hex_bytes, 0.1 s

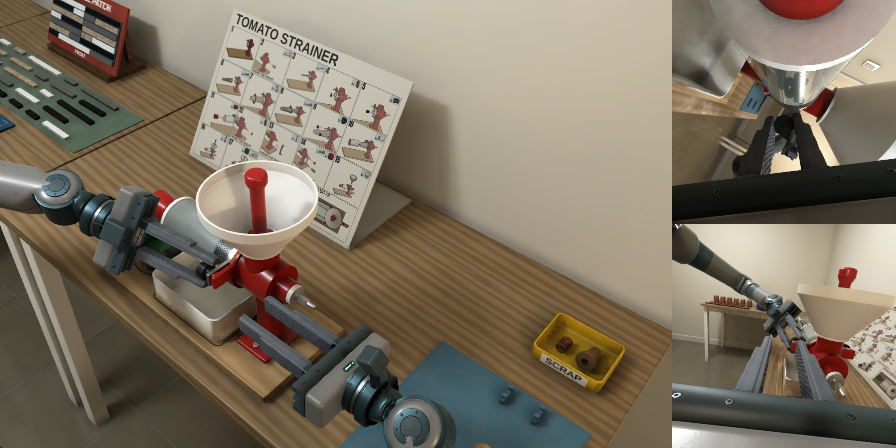R -86 670 595, -75 1 66, 66 0 75, 35. L -185 716 729, 90 22 -38, 39 -81 44, 27. Base. Camera 888, 1 65 76, 100 -2 0

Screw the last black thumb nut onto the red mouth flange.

800800800800800800BAF800800800800800800FFF800800800
